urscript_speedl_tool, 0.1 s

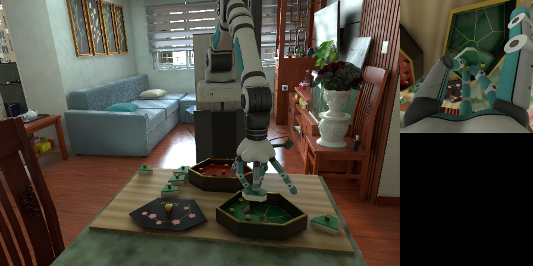R 142 391 691, -1 100 0, -70 0 -71, 11, tips 0 -14 147, 102 -33 138, 8 10 147, -8 11 147, -102 -33 138. Base. Camera 514, -1 31 95, 100 5 0

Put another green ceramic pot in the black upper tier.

speedl(in_tool([0.016, -0.005, 0.002, -0.02, 0.01, 0.07]), a=5)
rq_move(255)
set_thumb([0.000, 0.000, 0.000])
set_index([0.000, 0.000, 0.000])
set_middle([0.000, 0.000, 0.000])
set_ring([0.000, 0.000, 0.000])
set_little([0.000, 0.000, 0.000])
set_base([0.000, 0.000, 0.00])
